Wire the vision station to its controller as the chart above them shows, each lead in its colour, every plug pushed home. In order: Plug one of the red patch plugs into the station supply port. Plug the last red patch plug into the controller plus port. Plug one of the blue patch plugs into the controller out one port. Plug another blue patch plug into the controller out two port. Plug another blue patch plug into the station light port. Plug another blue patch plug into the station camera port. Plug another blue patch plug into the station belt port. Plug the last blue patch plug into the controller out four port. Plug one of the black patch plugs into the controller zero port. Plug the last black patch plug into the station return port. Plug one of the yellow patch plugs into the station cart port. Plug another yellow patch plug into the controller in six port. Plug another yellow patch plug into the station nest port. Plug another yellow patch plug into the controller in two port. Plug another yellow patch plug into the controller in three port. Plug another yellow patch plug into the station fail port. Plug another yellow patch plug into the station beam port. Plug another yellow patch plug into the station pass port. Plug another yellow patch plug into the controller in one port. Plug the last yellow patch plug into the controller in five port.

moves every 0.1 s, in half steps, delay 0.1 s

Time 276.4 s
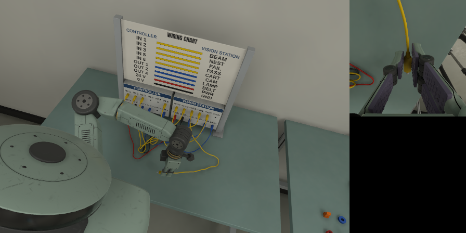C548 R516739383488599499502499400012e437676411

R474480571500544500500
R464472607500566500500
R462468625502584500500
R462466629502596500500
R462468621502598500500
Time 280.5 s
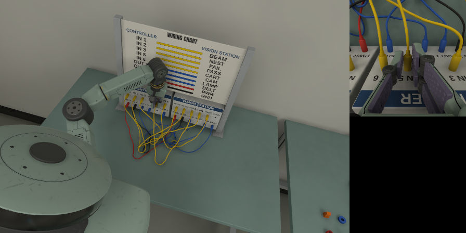C548 R501726468503599512403500526015e427688412

R500500500
hold
hold
R498490496
R498472490
R505458468
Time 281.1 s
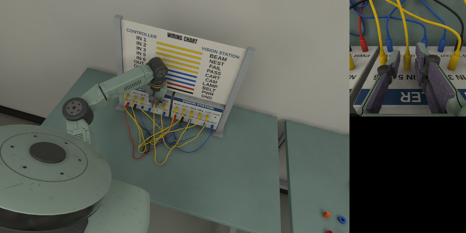C548 R501724467503599512403500526024e426687412

R520456439
R533462417
R539468407
R539476411
R537480423
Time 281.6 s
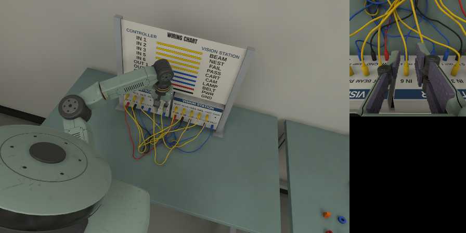C548 R507714449503599513403499526025e425681410

R530484439
R522486453
R513490468
R506494486
hold
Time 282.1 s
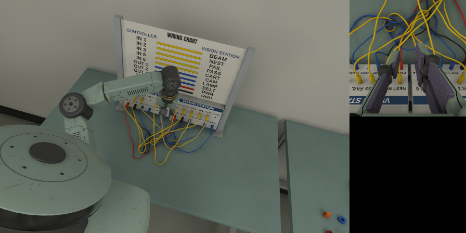C548 R513710436503599512403499526025e427677409

hold
hold
hold
hold
hold
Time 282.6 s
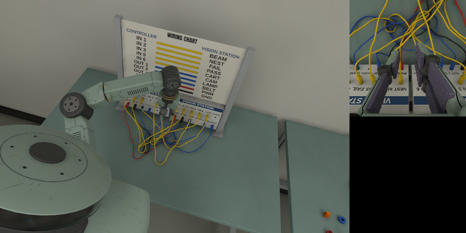C548 R513710436503599512403500526025e428677409

hold
hold
hold
hold
hold
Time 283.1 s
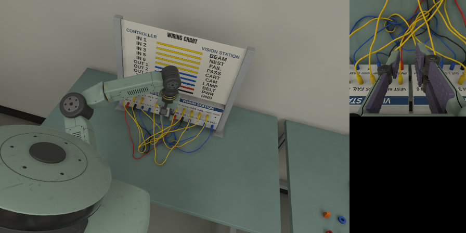C548 R513710436503599512403500526025e428677409

done
